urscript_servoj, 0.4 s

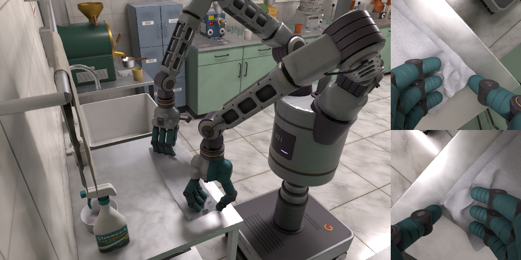R joints -1 46 -12 104 -23 30 -33, 661 -262 889, 0 0 -100, 70 71 0, 51, tips 0 -41 232, 37 39 234, 0 39 234, -37 39 234. L joints 20 51 26 106 -64 46 6, 652 170 889, 0 0 -100, -71 71 0, 48, tips 0 38 231, 37 -38 234, 0 -39 234, -37 -39 234. Torso joints 176. Camera 1034 856 1695, -36 -78 -52, -91 42 0
servoj([-0.0181, 0.8019, -0.2084, 1.8141, -0.4034, 0.5248, -0.5691]) # right
rq_move(191) # right
set_thumb([0.000, -0.041, 0.232]) # right
set_index([0.037, 0.039, 0.234]) # right
set_middle([0.000, 0.039, 0.234]) # right
set_ring([-0.037, 0.039, 0.234]) # right
servoj([0.3490, 0.8882, 0.4527, 1.8492, -1.1084, 0.7989, 0.1020]) # left
rq_move(194) # left
set_thumb([0.000, 0.038, 0.231]) # left
set_index([0.037, -0.038, 0.234]) # left
set_middle([0.000, -0.039, 0.234]) # left
set_ring([-0.037, -0.039, 0.234]) # left
set_torso([0.176])

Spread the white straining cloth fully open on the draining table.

servoj([-0.0246, 0.8092, -0.2141, 1.8080, -0.4049, 0.5375, -0.5630]) # right
rq_move(190) # right
set_index([0.037, 0.040, 0.235]) # right
set_middle([0.000, 0.038, 0.234]) # right
set_ring([-0.037, 0.039, 0.235]) # right
servoj([0.3423, 0.8931, 0.4489, 1.8439, -1.1073, 0.8105, 0.1027]) # left
rq_move(197) # left
set_thumb([0.000, 0.036, 0.231]) # left
set_middle([0.000, -0.038, 0.235]) # left
set_ring([-0.037, -0.038, 0.235]) # left
